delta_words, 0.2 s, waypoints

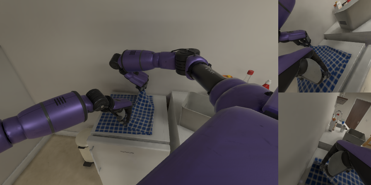R 21 592 928, 7 94 32, 98 0 -21, 0, tips 26 71 216, 29 95 217, 12 79 110, -18 75 98, -39 73 89. L -87 666 604, 5 100 3, -51 5 -86, 0, tips 27 -70 216, 30 -94 218, 12 -79 110, -18 -75 98, -39 -73 89. Head -38 34. Camera 729, 0 57 82, 100 -1 0

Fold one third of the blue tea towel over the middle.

R right 8 up 5 away 1 tipaway 0t503525491i504477491m500500500r500501499l501499501 L right 24 up 35 near 13 tipnear 2 ccw 1 tipright 1t503473490i503525489m500500500r500499500l501500500 E500499
